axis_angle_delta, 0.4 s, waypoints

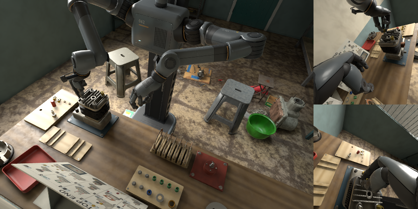R 573 -141 204, 8 19 -98, -32 -92 -21, 1, tips 16 38 123, 24 51 124, 6 59 125, -14 43 56. L 505 144 243, 0 0 -100, -83 56 0, 47, tips 17 -15 124, 26 -78 125, 6 -78 125, -13 -40 66. Base. Camera 1014 400 832, -65 -24 -72, -43 90 9

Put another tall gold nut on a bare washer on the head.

right position: -0.1 0.0 -0.2; rotation: 0.02 0.08 1.00 2.6; gripper: 0.0; thumb: 0.0 -0.1 0.0; index: 0.0 0.1 0.0; middle: 0.0 0.1 0.0; ring: 0.0 0.0 0.0
left position: 0.0 0.0 0.0; gripper: 4.7; thumb: 0.0 0.0 0.0; index: 0.0 -0.1 0.0; middle: 0.0 0.0 0.0; ring: 0.0 0.0 -0.1
base: 0.0 0.0 0.0
